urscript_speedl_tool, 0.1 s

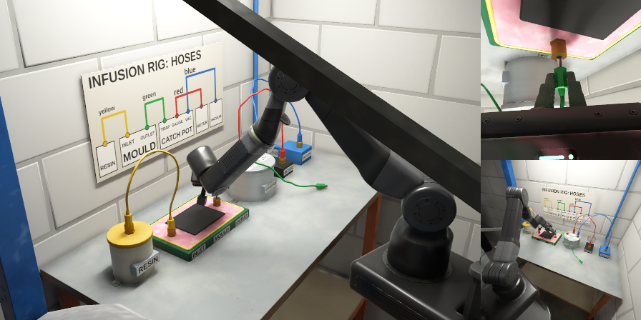R -82 684 1332, 11 71 70, -99 0 15, 17. Base. Camera 782, 0 40 92, 100 1 0

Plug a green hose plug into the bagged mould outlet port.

speedl(in_tool([0.019, 0.007, 0.020, 0.00, 0.00, 0.00]), a=5)
rq_move(255)
set_base([0.000, 0.000, 0.00])
